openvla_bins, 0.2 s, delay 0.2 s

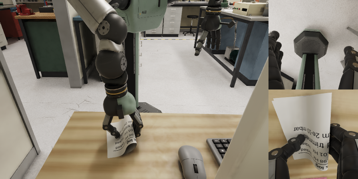R -29 134 546, 12 86 50, 98 -18 7, 30, tips 0 -26 144, 23 22 147, 0 22 147, -23 22 146. L 331 -188 796, 1 87 49, -74 34 -59, 126, tips 0 76 145, 23 -74 147, 0 -74 147, -23 -74 147. Camera 1149, -1 -87 -49

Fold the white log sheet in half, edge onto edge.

130 128 129 128 129 126 94 128 125 128 128 129 128 128 129 128 128 129 128 128 128 128 128 128 128 255 128 128 128 128 128 128 128 128 128 128 128 128
